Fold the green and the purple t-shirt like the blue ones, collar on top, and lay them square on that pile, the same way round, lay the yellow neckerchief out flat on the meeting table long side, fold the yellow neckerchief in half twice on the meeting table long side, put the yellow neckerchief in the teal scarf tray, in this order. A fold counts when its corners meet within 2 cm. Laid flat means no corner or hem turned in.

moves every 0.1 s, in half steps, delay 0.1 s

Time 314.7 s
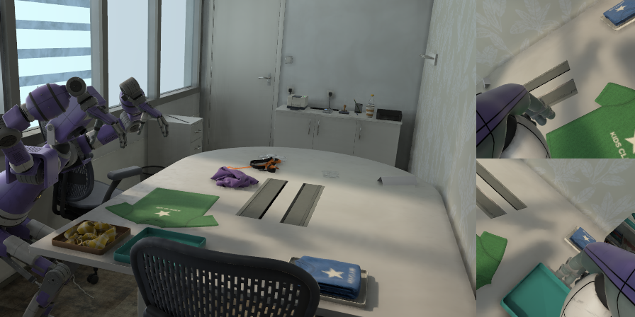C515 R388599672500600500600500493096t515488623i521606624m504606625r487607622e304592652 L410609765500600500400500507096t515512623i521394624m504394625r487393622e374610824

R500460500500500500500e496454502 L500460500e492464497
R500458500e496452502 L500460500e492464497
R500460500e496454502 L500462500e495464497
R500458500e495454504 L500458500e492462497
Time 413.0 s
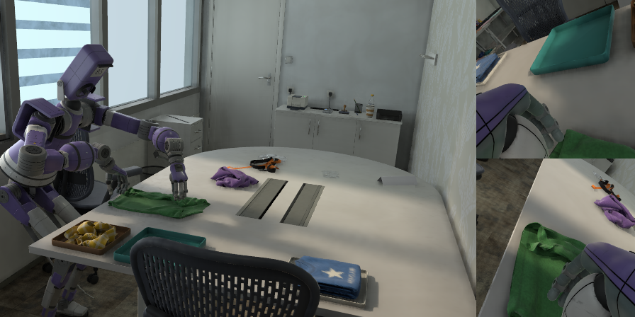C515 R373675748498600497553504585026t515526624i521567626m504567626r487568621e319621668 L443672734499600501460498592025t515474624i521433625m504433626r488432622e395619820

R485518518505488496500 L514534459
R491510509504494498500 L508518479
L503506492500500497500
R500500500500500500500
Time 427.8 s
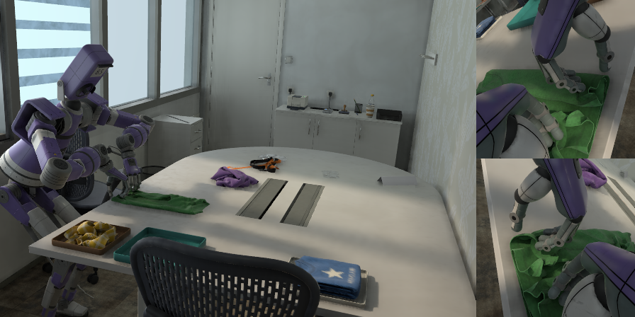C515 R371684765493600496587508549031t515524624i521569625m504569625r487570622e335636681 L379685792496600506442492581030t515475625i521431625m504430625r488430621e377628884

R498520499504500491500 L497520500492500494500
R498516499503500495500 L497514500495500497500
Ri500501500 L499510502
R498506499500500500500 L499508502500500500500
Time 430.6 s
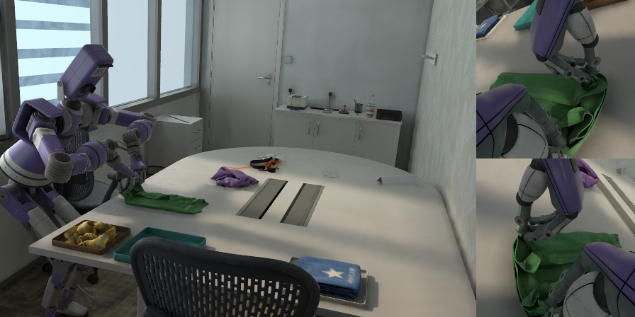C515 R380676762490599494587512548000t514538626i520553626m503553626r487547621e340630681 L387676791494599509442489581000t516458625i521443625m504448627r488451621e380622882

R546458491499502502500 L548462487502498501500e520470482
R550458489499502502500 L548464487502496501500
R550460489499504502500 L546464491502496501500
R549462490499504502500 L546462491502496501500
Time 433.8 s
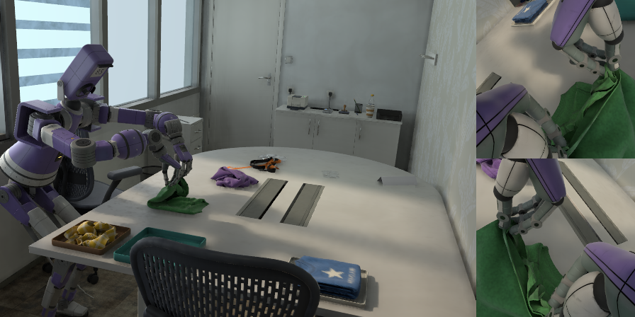C515 R434661748489599496594512531000t513538625i517553626m503553626r487547621e359618694 L442661780491599508428488568000t516458625i521443625m504448627r488452621e394613860

R540530489502506494500 L540532492496496495500
R540530489502504494500 L540532492496496495500
R541532490500504493500 L541532490496494495500e506508475
R542534488500506493500 L541532490496494495500e504510473
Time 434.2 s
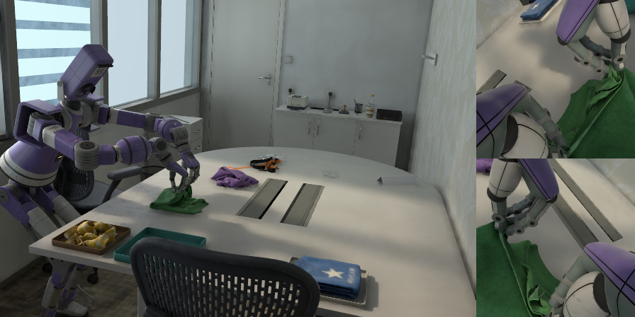C515 R443668746492600498596508528000t513538625i517553625m503553626r487547621e361622698 L451668778494600505425492566000t516458625i521443625m504448627r488452621e395617855

R539536486502506494500 L542532493496494495500
R538536488502504494500 L539534493496496495500
R536532491500504493500 L537534492497496493500
R530526492500504493500 L532528493497496493500
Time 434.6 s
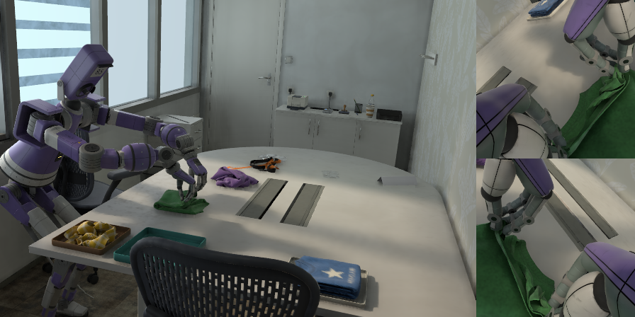C515 R452676743496600499597504524000t513538625i517553625m503553626r487547621e363625704 L460676776497600502423496563000t516458625i521443625m504448627r488452621e395620848

R525520493501504496500 L523520495498496496500
R512510496 L512508496
L503502500498500499500
R500500500500500497500
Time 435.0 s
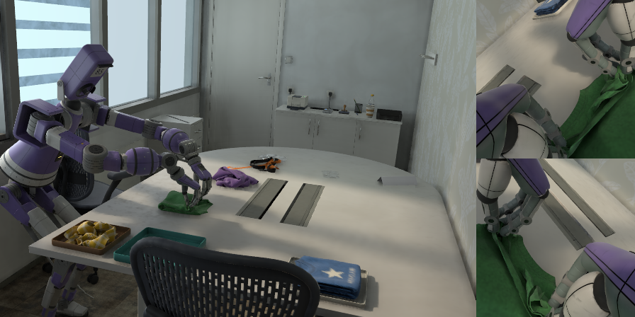C515 R457680742499600500598501522000t513538625i517553625m503553626r487547621e365627708 L466680775499600501421499561000t516458625i521443625m504448627r488452621e396623843

L500500500
hold
R500498500 L500498500
R494488501 L494488501
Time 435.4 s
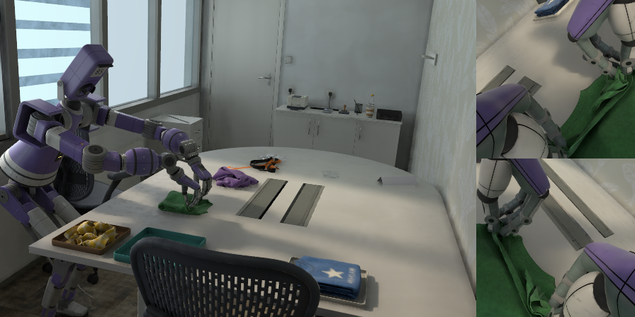C515 R457681742500600500598500522000t513538625i517553625m503553626r487547621e365627708 L466680775500600500421500561000t516458625i521443625m504448627r488452621e395623843

R490474503500498503500 L488476504502502501500
R484460506e500476483 L479462505
R479452509500496503500 L475450507502504501500
R476450510498496503500 L471448509502504504500
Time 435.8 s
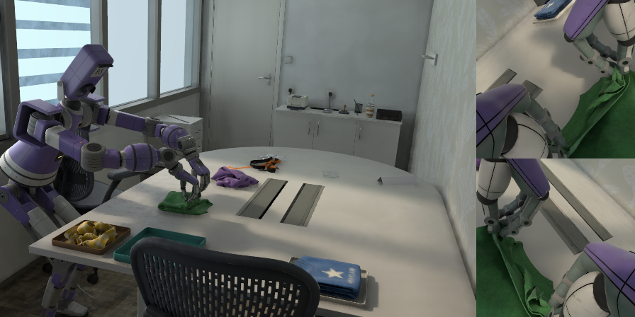C515 R455674743499600500597501523000t513538625i517553625m503553626r487547621e364625705 L462674775500600501422499562000t516458625i521443625m504448627r488452621e396621847

R476448510499496504500 L471446509502504504500e500470527
R474446509500496503500 L474448509502504504500e500468524
R473446508500496503500 L475448507
R469440510499496504500 L469442505502504501500
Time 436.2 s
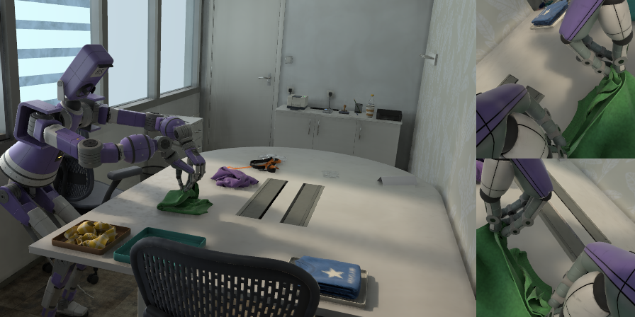C515 R449662745497600499597503526000t513538625i517553625m503553626r487547621e363620701 L456662778498600502424497565000t516458625i521443625m504448627r488452621e396615853

R466434510498496503500 L465438507503504502500
R464434509498496503500 L464436509502504504500
R464442506e494466484 L467438509
R471452506500498503500 L471450506502502504500
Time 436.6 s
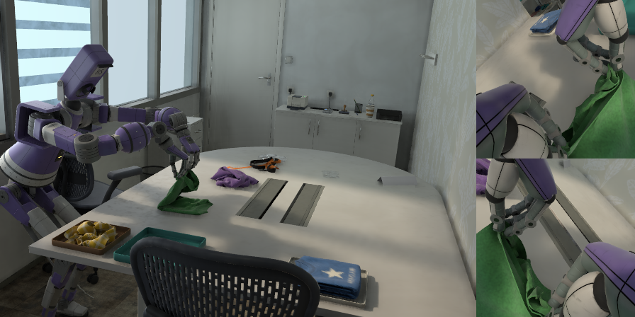C515 R441648747495600498596505529000t513538625i517553625m503553626r487547621e362614697 L449649779497600503426495567000t516458625i521443625m504448627r488452621e395609858

R479464505499498504500 L479462505
R494488501500498503500 L494486501
R510508500501500498500 L511508498498500499500
R527530492501502496500 L526530494497500498500
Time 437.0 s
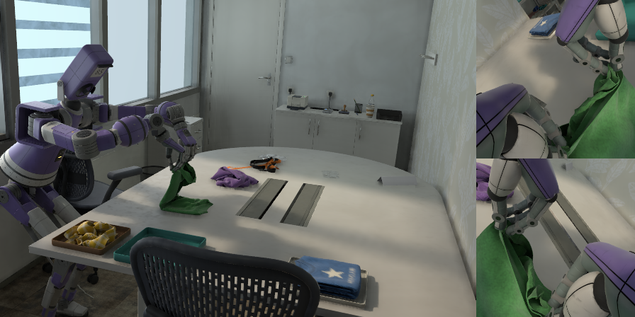C515 R438643748494600498595506530000t513538625i517553625m503553626r487547621e361610695 L446643780495600504426494567000t516458625i521443625m504448627r488452621e395605860

R541546490501502496500 L539544493498498496500e503516485
R548556487502504494500 L547554492496496495500e505520479
R550556489502504494500 L551558490496496495500
R544556490502504494500 L543560491496496495500
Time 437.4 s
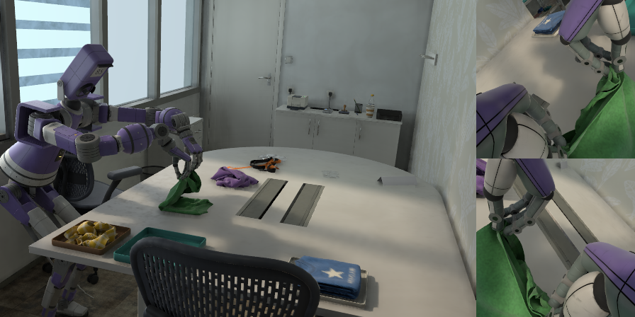C515 R446651746497600499596503528000t513538625i517553625m503553626r487547621e362614698 L453651779498600502425497566000t516458625i521443625m504448627r488452621e395609856

R540552492502504494500 L537554492496496495500
R533550494502506494500 L533550494496494495500
R532552496502506494500 L532550493496494495500
R529552494499506494500 L531550495496494495500
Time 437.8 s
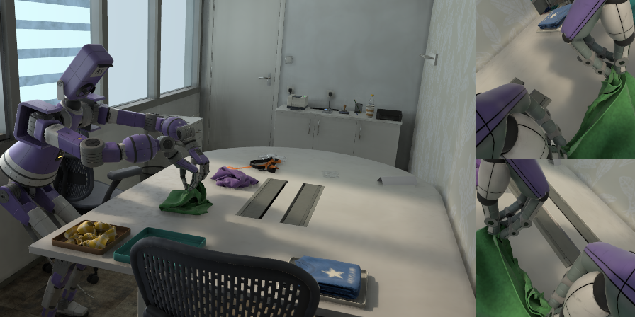C515 R455664744501600501597499524000t513538625i517553625m503553626r487547621e364620703 L463664776501600499422501563000t516458625i521443625m504448627r488452621e396615851

R528550495499508494500 L528550495498494496500
R528552495502508494500 L530552496498492496500
R526552494502506494500 L528552495496492495500
R522544496501506496500 L521546495498494496500
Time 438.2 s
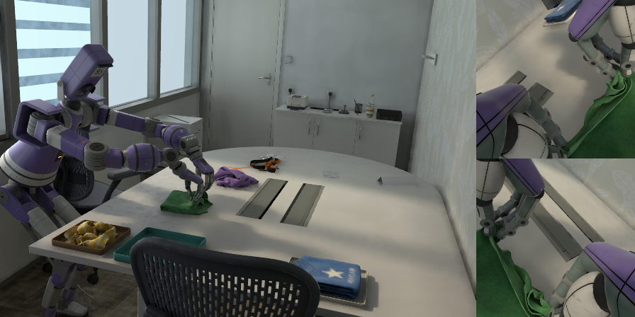C515 R462676743505600501598495519000t513538625i517553625m503553626r487547621e366625709 L469675775503600497419504559000t516458625i521443625m504448627r488452621e396621845

R514532498500504497500 L514532498500496497500e500510483
R508516499500502497500e504500508 L508518499500498497500e500502493
R503504500 L503504500
hold
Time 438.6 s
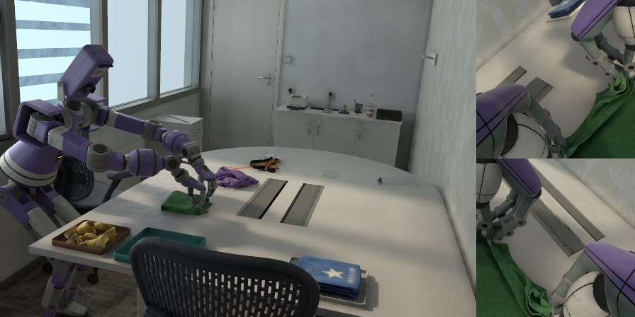C515 R465681742507600501598493517000t513538625i517553625m503553626r487547621e367627713 L472681775505600496418507557000t516458625i521443625m504448627r488452621e396624841

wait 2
Rt505527489i502485494 Lt502477490
Rt504518493i503491497m501496497r500505501 Lt501486494i500506497m501504497r500495501
Rt503501497i503503499m501507498r500512501 Lt500503498i500497499m500493498r500488501
Rt502489499i503515500m501513499r500515500 Lt499515500i500490500m500486499r500484501
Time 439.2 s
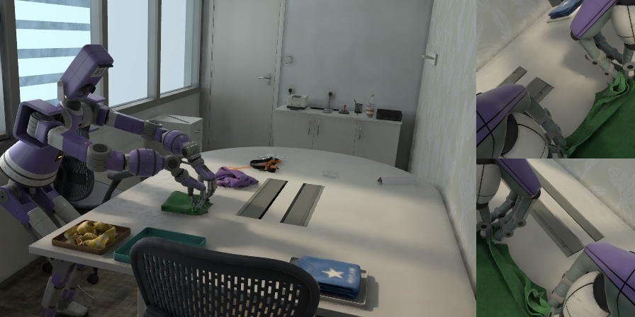C515 R465681742507600501598493517001t514538625i519553626m503554626r487550622e367627713 L472681775506600496418507557000t516458624i521443625m504446626r488449622e395624841

Rt501487500i501515500m500513500r500516500 Lt499518501i500489501m500486500r500490499
Rt500488500i501511500 Lr500491499
Rt500495500i500503500m500503500 Lt500505500i500498500m500497500
Rt500499500
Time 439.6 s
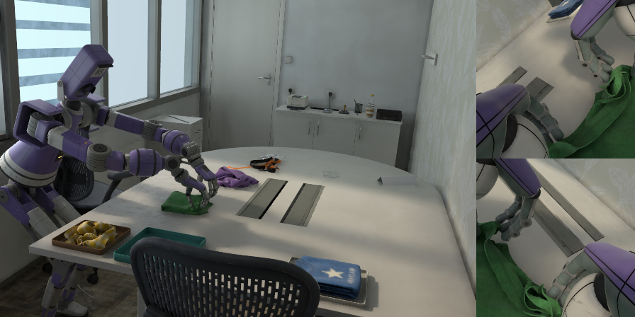C515 R465681742507600501598493517027t515526624i521569625m504568625r487568622e367627713 L472681775506600496418507557027t515474625i521432625m504432626r487434621e395624841

Ri500499500m500499500 Lm500501500
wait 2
R507502500501502498500 L505502496498498499500
R514502500501502496500 L512502494498498496500
R520504499500504493500 L519504491496496495500
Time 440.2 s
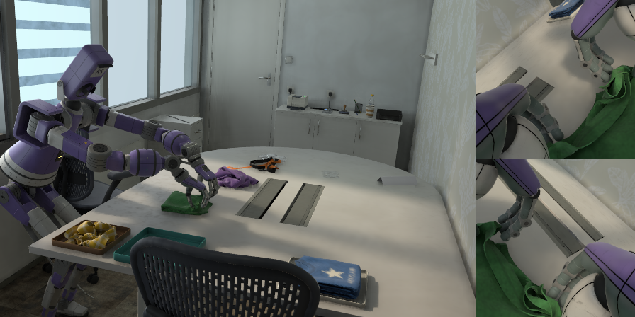C515 R465681742507600501598493516027t515526624i521568625m504567625r487569622e368627713 L472681774506600496418507556027t515474624i521432625m504433626r487432621e395624841

R524504497501504491500 L523504492494496491500
R527502500503504490500 L525502493493496490500
R528500498502506487500 L528500495494496488500
R528500495500506486500 L530500496494494488500
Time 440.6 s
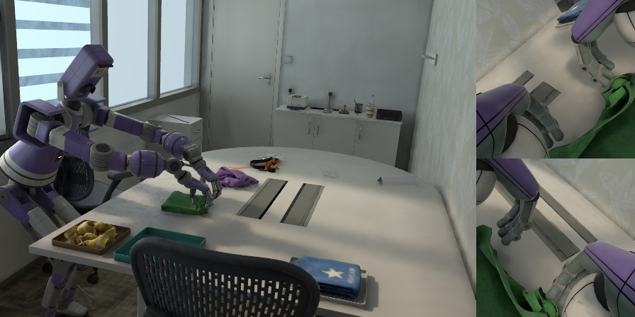C515 R471682742513599502598486513027t515526624i521568625m504567625r487569622e369628718 L477682772512599492417514554027t515474624i521432625m504433626r487432621e395626837

R526500491499504487500 L527498497494494491500
R517492490500502490500 L520490499496496492500
R506480487500502493500 L510480503497498493500
R502460484 L506460509
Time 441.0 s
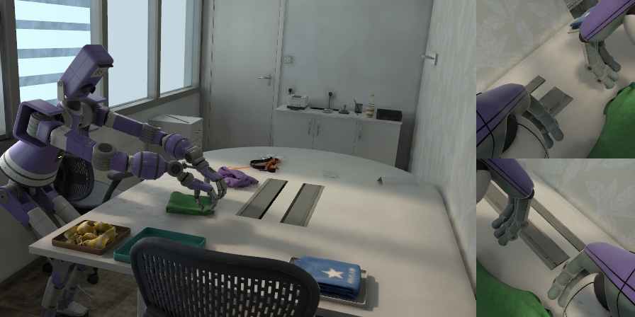C515 R476682741522598502597478510027t515526624i521568625m504567625r487569622e370628721 L483682772518598489416521550027t515474624i521432625m504433626r487432621e395626834

R497444483 L504444515
R495444479502498501500 L501444520
R492456477500494503500 L498456520500502503500
R486464478499490504500 L491464520501502506500
